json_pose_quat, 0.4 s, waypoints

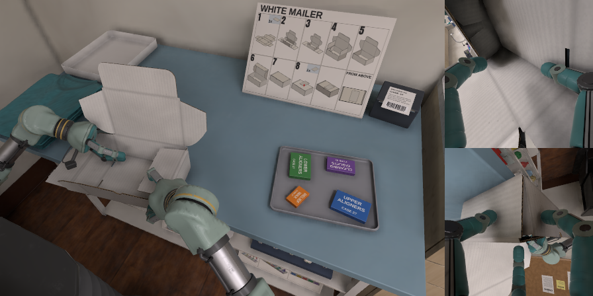R 426 -108 932, 35 67 -66, -61 70 38, 67, tips 0 -42 147, 36 21 146, -35 20 146. L 522 87 910, 27 -85 -45, -26 39 -89, 86, tips 0 42 145, 48 -28 146, -48 -28 147. Base. Camera 169 -425 1511, 58 30 -76, 40 -91 -6
{"right": {"position": [0.426, -0.108, 0.932], "rotation": [0.285, -0.248, 0.876, 0.300], "gripper": 0.067, "thumb": [0.000, -0.042, 0.147], "index": [0.036, 0.021, 0.146], "middle": [-0.035, 0.020, 0.146]}, "left": {"position": [0.522, 0.087, 0.910], "rotation": [0.049, -0.185, 0.832, -0.521], "gripper": 0.086, "thumb": [0.000, 0.042, 0.145], "index": [0.048, -0.028, 0.146], "middle": [-0.048, -0.028, 0.147]}, "base": [0.000, 0.000, 0.000]}

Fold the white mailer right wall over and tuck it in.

{"right": {"position": [0.428, -0.107, 0.931], "rotation": [0.285, -0.248, 0.876, 0.301], "gripper": 0.063, "thumb": [0.000, -0.039, 0.147], "index": [0.034, 0.019, 0.148]}, "left": {"position": [0.520, 0.087, 0.889], "rotation": [0.042, -0.189, 0.832, -0.519], "gripper": 0.119, "thumb": [0.000, 0.093, 0.137], "index": [0.049, -0.028, 0.146], "middle": [-0.048, -0.029, 0.147]}, "base": [0.000, 0.000, -0.001]}
